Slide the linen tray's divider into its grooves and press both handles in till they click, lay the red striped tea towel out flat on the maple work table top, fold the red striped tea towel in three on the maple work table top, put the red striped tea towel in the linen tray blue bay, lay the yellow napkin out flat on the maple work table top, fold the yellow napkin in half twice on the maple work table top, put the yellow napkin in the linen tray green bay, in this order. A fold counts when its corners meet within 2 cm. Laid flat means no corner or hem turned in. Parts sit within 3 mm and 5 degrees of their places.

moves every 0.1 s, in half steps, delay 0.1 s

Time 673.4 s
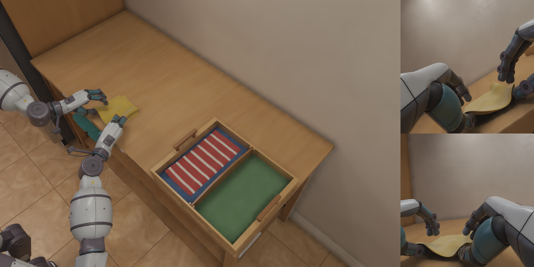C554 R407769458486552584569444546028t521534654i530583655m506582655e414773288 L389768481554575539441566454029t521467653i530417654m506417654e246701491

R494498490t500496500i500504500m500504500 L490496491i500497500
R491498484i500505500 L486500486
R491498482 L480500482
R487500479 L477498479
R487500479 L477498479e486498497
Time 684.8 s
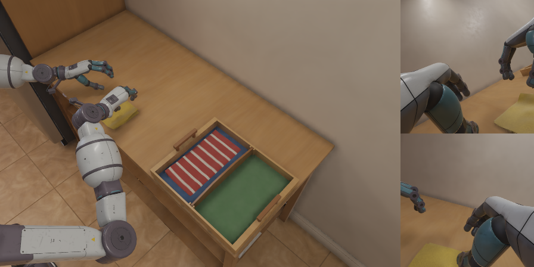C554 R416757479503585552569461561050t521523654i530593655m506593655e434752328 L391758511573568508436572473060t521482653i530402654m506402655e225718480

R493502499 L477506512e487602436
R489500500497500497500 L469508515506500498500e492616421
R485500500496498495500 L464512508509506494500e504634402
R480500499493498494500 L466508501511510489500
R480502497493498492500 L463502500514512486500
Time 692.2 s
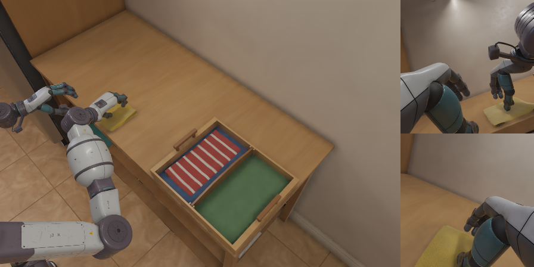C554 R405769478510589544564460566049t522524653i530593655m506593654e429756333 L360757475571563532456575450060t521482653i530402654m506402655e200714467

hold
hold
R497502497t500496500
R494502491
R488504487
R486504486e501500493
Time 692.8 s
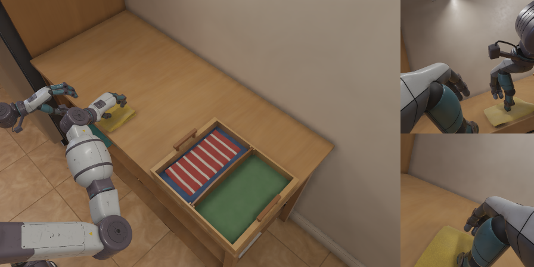C554 R404769477510589544564460566050t522523653i530593655m506593654e429757332 L360757475571563532456575450060t521482653i530402654m506402655e200714467

R483504485
R485502484t499496501
R485504484
R487502484
R487502484
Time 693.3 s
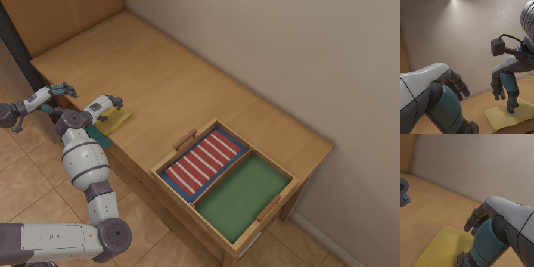C554 R400769474510589544564460566050t522523653i530593655m506593654e428757331 L360757475571563532456575450060t521482653i530402654m506402655e200714467

R488504486
R486504486
R485504484t499496500
R486504486
R492502490
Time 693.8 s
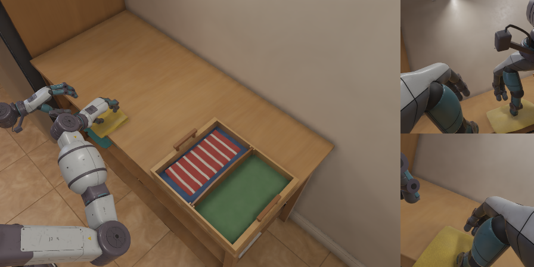C554 R397768470510589544564460566050t522523654i530593655m506593654e427759329 L360757475571563532456575450060t521482653i530402654m506402655e200714467

R496498495e504496500
R499494498
R500486500t499497500
R499478498t499500500
R499474498t500503500
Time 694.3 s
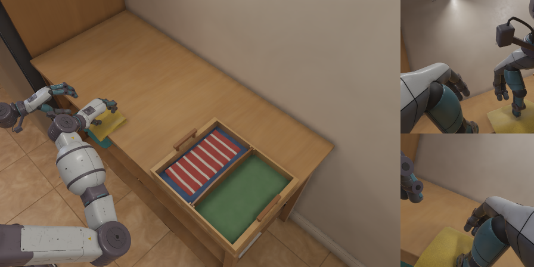C554 R395767469510589544564460566054t521519653i530593655m506593654e428759329 L360757476571563532456575450060t521482653i530402654m506402655e200714467

R502476499
R502480499
R502484499
hold
R500496500
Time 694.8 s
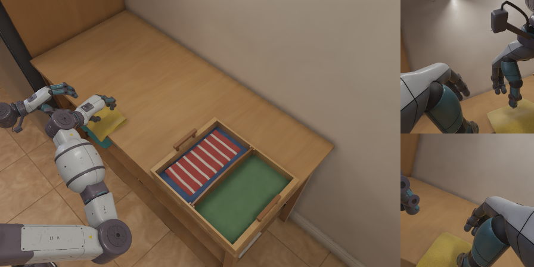C554 R396762468510589544564460566051t521522654i530593655m506593654e429757330 L360757476571563532456575450060t521482653i530402654m506402655e200714467

hold
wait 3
R500500494503498497500t500498500i500503500m500503501e506496493 L499502498502500499500
R496498484506498493500t500496500i500505500m500505501 L500506496504502499500
R494498468510496487500m500505500 L499510492507502497500
R488496455513494484500 L499510487509502496500
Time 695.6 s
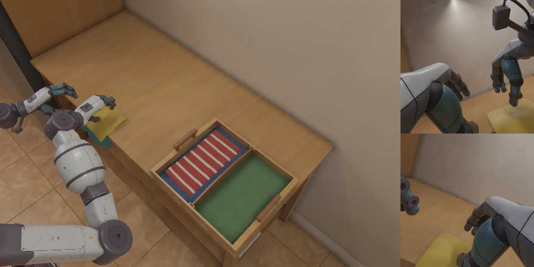C554 R396761467512588546562458566055t521521653i530596655m506596655e430757329 L360757475571563532456575451060t521482653i530402654m506402655e200715467

R487498445516492481500e510504434 L498514484509502496500
R485496441518492480500 L500514483511502496500
R487498441517492478500 L498516484511502496500e505514496
R487500441515492479500 L498516484511502496500
R487502445518492480500e504500429 L500516485511502496500
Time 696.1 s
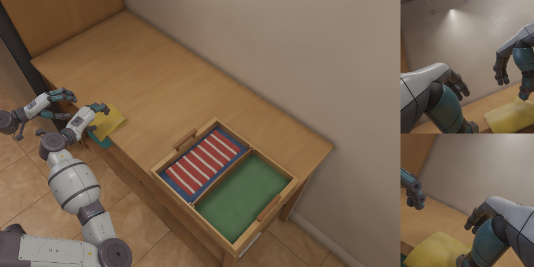C554 R392759453524577559548438562060t521518653i530598655m506599654e431759309 L359760471574556537458581460060t521482653i530402654m506402655e201719465

R487506451518492480500 L503520481511502496500
R490516463519494482500 L509520484511504496500
R493524473519494482500 L511522485513504495500
R494534479521494483500 L513526484512504493500
R494536481521494483500e486508454 L516526481512506491500
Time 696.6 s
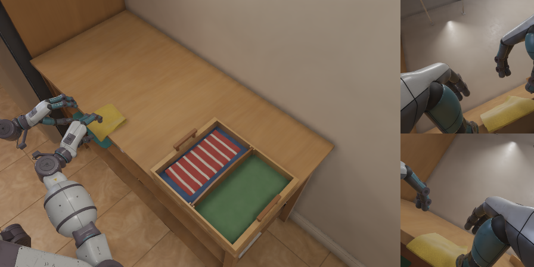C554 R390761444531564570535424555060t521518653i530598655m506599654e430760297 L361764468577550540460586469060t521482653i530402654m506402655e202725464

R495536483522494485500 L517524483512506493500
R496534484519494484500 L519522482512506493500
R495538487520494486500 L517524484510506494500
R497534493518494486500 L516524487509506494500
R501534502515494490500 L519524493509504494500
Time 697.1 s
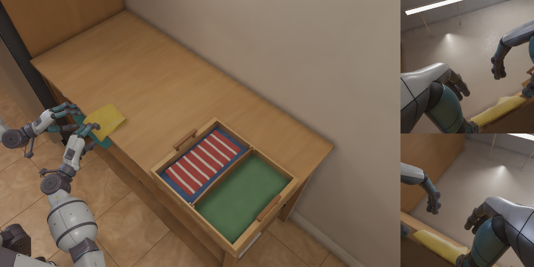C554 R389768440535546582521411541060t521518653i530598655m506599654e426762287 L365770463582541541465591480060t521482653i530402654m506402655e206734461

R503530514512496491500 L520524496507502495500
R504528522509496494500 L522522502502502495500
R507524527506498498500e499506524 L522518506500502496500
R509518527504498499500 L523514508501502497500
R510510526 L523508508
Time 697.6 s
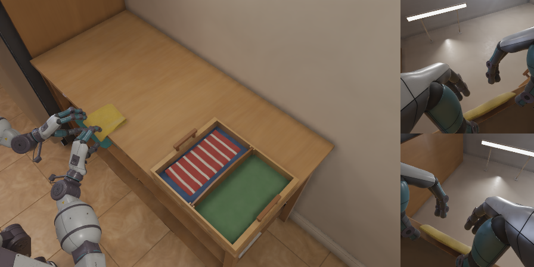C554 R390776445535535587513406533060t521518653i530598655m506599654e424765290 L371776463585535541469594485060t521482653i530402654m506402655e212742459

R510504524 L522502511
R510500524 L522498511
R509498522 L521500509e518506508
R511498522 L521502509
R507498517 L516500509
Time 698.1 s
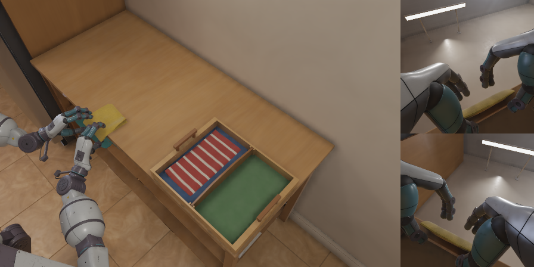C554 R392776451535534587512406532060t521518653i530598655m506599654e424765294 L376776465585534540469594485060t521482653i530402654m506402655e217744460

R504498511 L511500506
hold
R501500502
hold
hold
R500498500t501503500i500497500m500497500 L500498500t501497500i500503500m500504500
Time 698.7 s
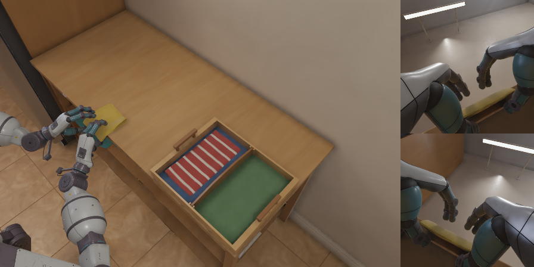C554 R393776453534535587512406532060t521518653i530598655m506599654e424765296 L378776466585535540469594485060t521482653i530402654m506402655e218745460

R499496498t501505500m500499500 L500496500t501494500m500502500
R499494496t501515498i500491499m500496499 L497496499t500498500i500501500
R499494496t500503500i500498500m500498500 L497496499t500496500i500503500m500503500
Rt500503500i500496500m500495500 L497496499t500496500i500505500m500505500
R499496498t500497500i500496500m500495500 L499496498t500494500i500506500m500507500
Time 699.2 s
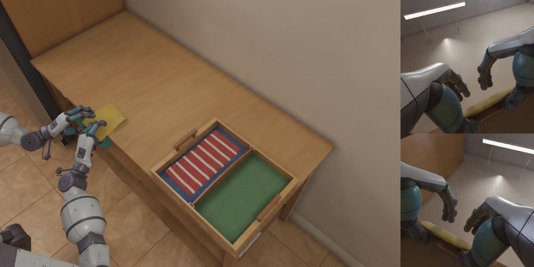C554 R393775452534535587512406532047t522527653i530592655m506595654e424765295 L378775466585535540469594485052t521478654i530405654m506405655e217744461

R499496498t500498500m500492500 L498496501i500505500
R499496498i500495500m500495500 L498496501t500495500i500505500m500506500
R499496498i500495500m500493500e505494502 L500496500t500496500i500504500m500505500
R499496498i500494500 L499496498t500494500i500505500m500506500
R499494498i500495500m500493500 L499496498t500492500i500507500m500505500
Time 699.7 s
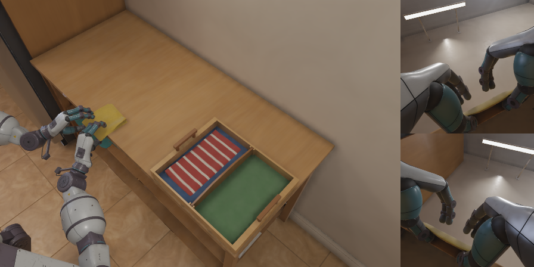C554 R393774452535535587512406532041t521524653i530585655m506586654e425765295 L378774466585534540469594485036t522471654i530413654m506414655e217744461

R499496498i500494500 L497496499t500494500i500510500m500506500
R499496498m500493500 L500496500t500493500i500510500m500505500
R497496499i500495500m500496500 L501496502i500505500m500505500
R497496499i500495500m500496500 L501494502t499494500i500505500m500505500
R499496498i500495500m500496500 L501494502t499493499i500505500m500505500
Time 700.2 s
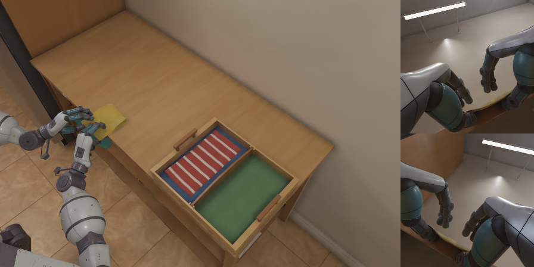C554 R392773451535535587512406532032t521524653i530577655m506577654e425764295 L377773466585535540469594485019t522464654i530425655m506423655e217743461

Ri500495500m500496500 Lt499492499i500505500m500505500
R500498500i500495500m500496500 L501498502t499491499i500505500m500505500
Ri500495500m500496500 Li500505500m500505500
Ri500495500m500496500 Lt499491499i500505500m500506500
Ri500494500m500496500 Lt499491499i500506500m500506500
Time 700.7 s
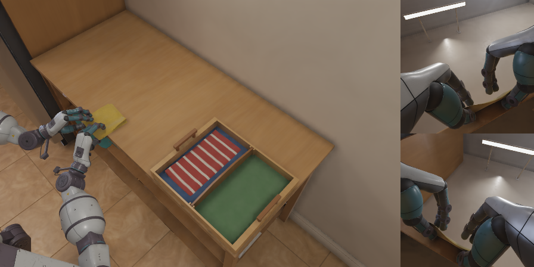C554 R392772451535535587512406532025t521524653i530569655m506571654e425764295 L377773466585535540468594485007t522459655i530433655m506431655e216743461

Ri500494500m500496500 Lt499490499i500506500m500506500
Ri500494499m500495500 Lt499490498i500506499m500506499
Ri500495499m500495500 Lt499488498m500505500
Rm500495500 Lt499488497i500506498m500502499
Ri500498500m500495500 Lt500478493i499511496m501505497
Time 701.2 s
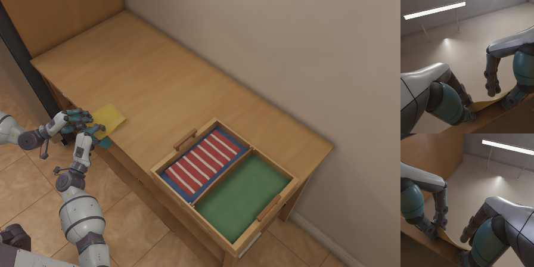C554 R392772451535535587512406532019t521524653i530562654m506565654e425764295 L377773465585535540468594485001t522457656i530436655m505437656e216743461

Rt500513499i500496499m500498499 Lt502469489i499517493m501508495
Rt501523496i499490496m500496497 Lt502466488i498519492m501510495
Rt500506500i499500500m500499500 Lt502467488
Rt500501501i500503501
Rt500506499i500498499m500500501 Li493516493m501509495
